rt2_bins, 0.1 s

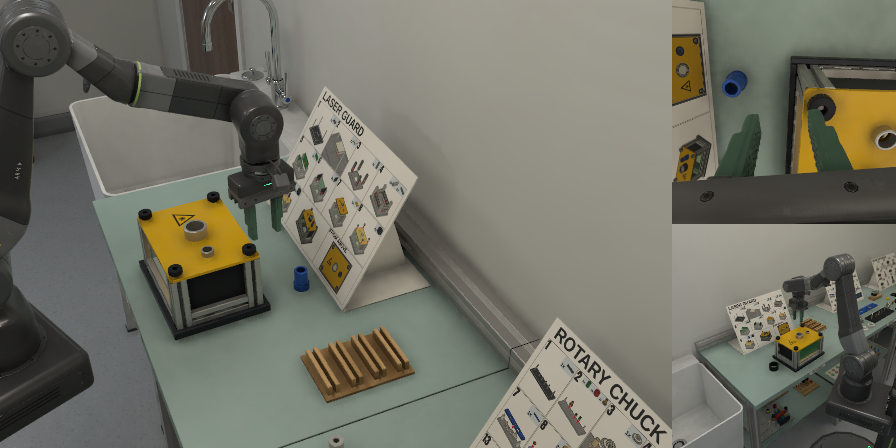R 486 -269 1054, 0 0 -100, -97 22 0, 39. Base. Camera -313 -1235 1923, 59 58 -57, 69 -72 -1

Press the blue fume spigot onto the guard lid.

0 140 126 125 129 127 126 144 128 128 128
